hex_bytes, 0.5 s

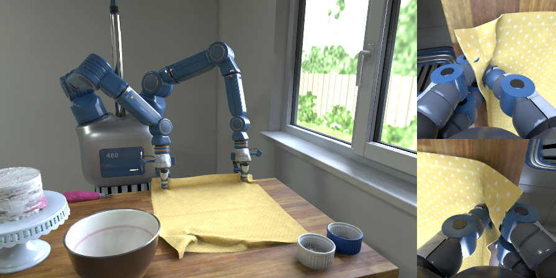R -171 437 1080, 7 97 -23, -26 24 94, 0, tips 0 -4 116, 17 10 120, -18 9 120. L 146 437 1166, 6 97 -24, 25 -24 -94, 0, tips 0 6 116, 16 -9 120, -17 -8 120. Camera 469, 0 23 97, 100 -1 0

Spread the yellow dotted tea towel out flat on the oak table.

800800800800800800FFF8008008008008008008008008008078077FD800800800FFF800800800800800800800800800
